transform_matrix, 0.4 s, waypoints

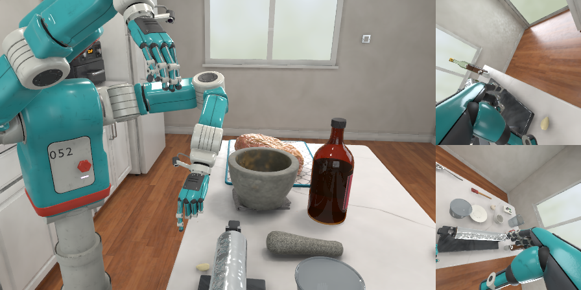R 375 76 411, 0 0 -100, 100 0 0, 63, tips 10 -8 81, 14 69 82, 3 70 83, -8 70 80, -19 69 68. L 340 141 124, 5 0 -100, -49 87 -2, 46, tips 10 7 79, 10 -69 80, 4 -29 49, -7 -26 44, -14 -25 40. Camera 815 -175 500, -72 59 -36, 63 77 0
right matrix: 0.001 1.000 -0.002 0.375 1.000 -0.001 -0.002 0.076 -0.002 -0.002 -1.000 0.411; gripper: 0.063; thumb: 0.010 -0.008 0.081; index: 0.014 0.069 0.082; middle: 0.003 0.070 0.083; ring: -0.008 0.070 0.080; little: -0.019 0.069 0.068
left matrix: -0.869 -0.492 0.051 0.340 -0.493 0.870 0.000 0.141 -0.045 -0.025 -0.999 0.124; gripper: 0.046; thumb: 0.010 0.007 0.079; index: 0.010 -0.069 0.080; middle: 0.004 -0.029 0.049; ring: -0.007 -0.026 0.044; little: -0.014 -0.025 0.040

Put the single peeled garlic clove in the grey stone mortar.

right matrix: 0.001 1.000 -0.001 0.375 1.000 -0.001 0.000 0.076 0.000 -0.001 -1.000 0.411
left matrix: -0.882 -0.467 0.061 0.338 -0.466 0.884 0.031 0.142 -0.069 -0.001 -0.998 0.119; gripper: 0.047; middle: 0.005 -0.028 0.050; ring: -0.007 -0.027 0.044
